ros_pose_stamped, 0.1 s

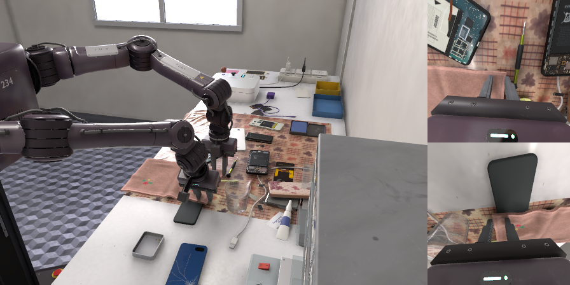R 572 202 23, 2 41 -91, -100 4 0, 26. L 576 360 15, -1 -1 -100, 100 -4 -1, 25. Camera 831 -590 670, -24 84 -49, 96 27 -1
right_pose: {position: {x: 0.5723, y: 0.2019, z: 0.0228}, orientation: {x: -0.679, y: 0.705, z: 0.144, w: 0.150}}
right_gripper: {position: 0.0263}
left_pose: {position: {x: 0.5762, y: 0.3601, z: 0.0149}, orientation: {x: 0.721, y: 0.692, z: -0.005, w: 0.000}}
left_gripper: {position: 0.0255}

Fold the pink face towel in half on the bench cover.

right_pose: {position: {x: 0.5718, y: 0.2020, z: 0.0199}, orientation: {x: -0.679, y: 0.704, z: 0.144, w: 0.150}}
right_gripper: {position: 0.0162}
left_pose: {position: {x: 0.5761, y: 0.3611, z: 0.0128}, orientation: {x: 0.721, y: 0.692, z: -0.003, w: 0.000}}
left_gripper: {position: 0.0155}
